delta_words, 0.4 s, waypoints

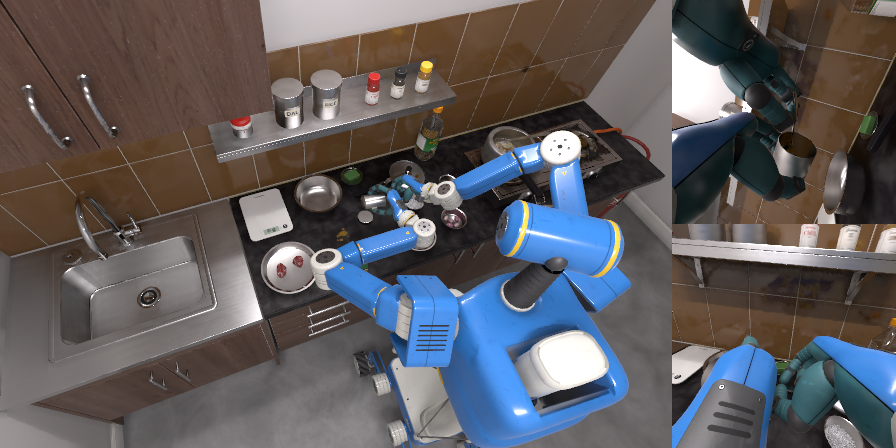R 229 1076 824, -61 79 -1, -19 -14 97, 0, tips 18 35 106, 19 53 108, 6 44 67. L 168 1080 799, -69 61 39, 13 64 -76, 46, tips 15 -18 124, 21 -80 126, 4 -79 126. Base. Camera 2105, 3 84 55, 100 -3 0

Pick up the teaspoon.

R right 2 tipleft 1 open 1t500502499i501496497m500500500 L near 1 tipaway 0 close 15t503464489i500518496m500519495 B500500500
